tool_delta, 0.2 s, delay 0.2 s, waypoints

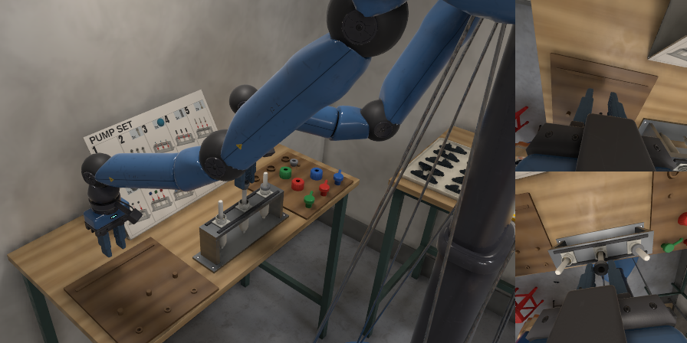R -16 718 1041, 0 100 0, 65 0 76, 27. L -329 822 896, 0 100 0, 66 0 76, 30. Base. Camera 1710, 1 55 83, 100 -2 0

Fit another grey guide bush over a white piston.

R499500505500500500494 L500500500500500500500 B500500500
